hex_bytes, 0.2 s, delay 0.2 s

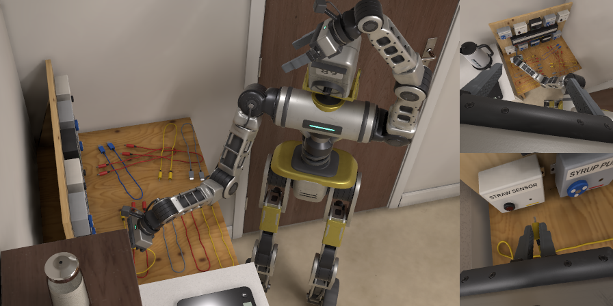R -268 1583 1128, -69 71 -15, -22 -1 98, 12. L 196 911 1232, -73 67 14, 29 12 95, 110. Base. Camera 1646, 3 71 70, 100 -5 0

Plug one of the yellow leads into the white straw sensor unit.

80180780C800800800FF2800800800800800800000800800800
